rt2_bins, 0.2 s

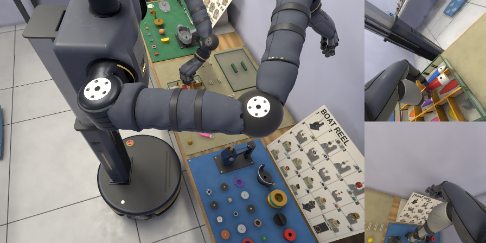R 593 -9 1282, 0 0 -100, 100 0 0, 96, tips 15 -12 123, 21 106 124, 4 106 125, -13 107 122, -28 104 102. L 282 227 845, 6 -23 -97, 94 34 -2, 2, tips 16 -34 125, 16 -58 126, 6 -45 62, -11 -43 56, -22 -42 51. Base. Camera 229 -564 1764, 2 53 -85, 100 0 3

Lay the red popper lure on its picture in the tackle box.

0 128 128 128 128 128 128 0 128 128 128 128 128 128 128 128 128 128 128 128 128 128 128 127 128 113 118 123 129 254 128 128 128 128 128 128 128 128 128 128 128 128 128 128 128 128 128 128
